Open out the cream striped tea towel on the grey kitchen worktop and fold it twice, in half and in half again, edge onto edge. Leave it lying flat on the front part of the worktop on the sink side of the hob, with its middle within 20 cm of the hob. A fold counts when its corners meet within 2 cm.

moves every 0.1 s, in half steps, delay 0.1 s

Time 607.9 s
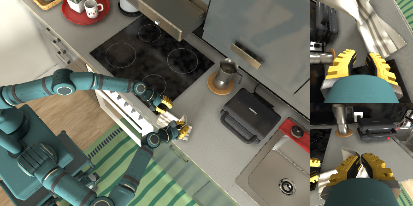C564 R544800363581534547555480419001e459775269 L526820398575561475434572479025e410762402

R512494495505502503500 L489502483480472521500
R510496494504504502500 L491502484480472521500
R509496496504502502500 L489502483482474520500
R509496496504502502500 L489500483481472519500
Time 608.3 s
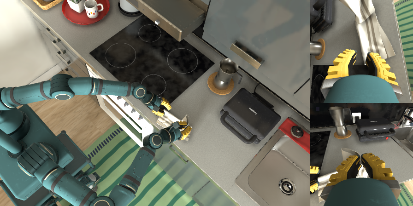C564 R546799362582534546554484417001e459774270 L523820395570569480431557456025e410759394

R509494496504502502500 L489502483481472519500
R509496496504502502500 L489504483480474521500
R509496496504502502500 L489502483480474521500
R509496496504502502500 L489502483480472521500
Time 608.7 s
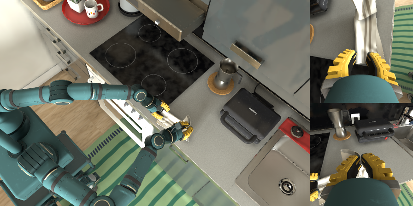C564 R548798362582534546553487416001e459774270 L521820391563575483434540436025e410759387

R509494496504504502500 L488502480481472519500
R510496494504504502500 L487502482481472519500
R509496496504502502500 L489504483481474519500
R509498496504502502500 L491506486484478517500
